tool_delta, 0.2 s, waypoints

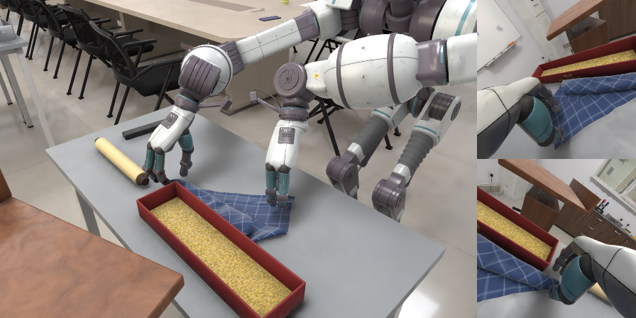R -172 538 760, 0 100 0, -75 0 -66, 34, tips 22 31 153, 30 85 154, 6 86 155. L 83 538 682, 0 100 0, 19 0 98, 38, tips 21 -29 153, 30 -87 155, 6 -87 155. Base. Camera 1363, -1 55 84, 100 2 0

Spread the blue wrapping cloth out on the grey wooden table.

R502500509t500500500i500499500m500500500 L500497509500500500501t500500500i500500500m499499500 B500500500
